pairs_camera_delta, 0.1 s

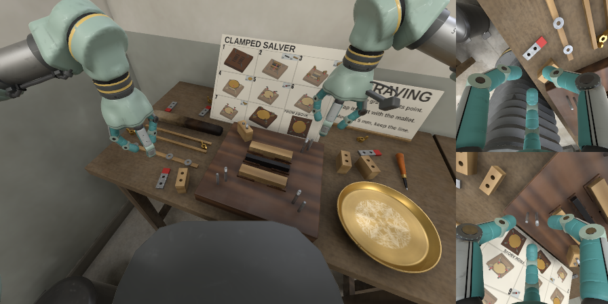R 256 -72 477, 2 65 76, -100 -6 7, 49, tips 0 -33 147, 28 17 146, -28 16 146. L -203 -15 457, 0 66 76, 35 -71 61, 33, tips 0 25 146, 21 -12 146, -21 -12 147. Base. Head 0 49. Camera 1289, 0 -66 -75

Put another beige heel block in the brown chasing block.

R: position x=+70 y=+22 z=+25 rotation rx=+0.0 ry=+4.7 rz=+6.2 grip=-1 thumb thumb_x=+0 thumb_y=+0 thumb_z=+0 index index_x=+0 index_y=+0 index_z=+0 middle middle_x=+1 middle_y=+0 middle_z=+0 | L: position x=+0 y=+0 z=+0 rotation rx=+0.0 ry=-0.1 rz=+0.1 grip=+1 thumb thumb_x=+0 thumb_y=+0 thumb_z=+0 index index_x=+0 index_y=+0 index_z=-1 middle middle_x=+0 middle_y=+0 middle_z=+0 | base forward=+0 left=+0 turn_left=+0.0
